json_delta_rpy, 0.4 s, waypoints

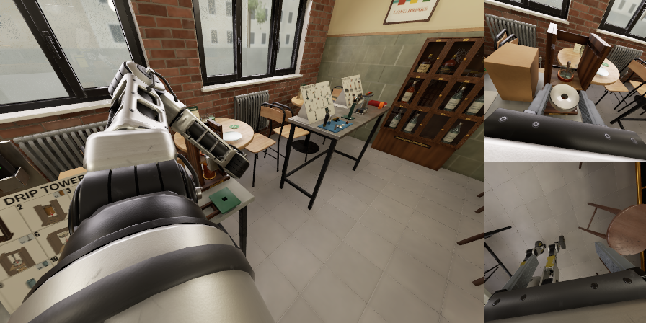R 325 -301 325, 0 0 -100, 0 -100 0, 110. L 256 601 237, 1 94 -35, 100 -1 1, 52. Base. Head 60 35. Camera 84 76 588, 41 71 -58, 87 -50 0

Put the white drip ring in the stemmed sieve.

{"right": {"position": {"x": 0.0, "y": 0.1, "z": 0.1}}, "left": {"position": {"x": 24.3, "y": 22.0, "z": 18.7}, "rotation": {"roll": -0.3, "pitch": 0.4, "yaw": 8.5}, "grip": 0.39}, "head": {"pan": -0.1, "tilt": 0.0}}
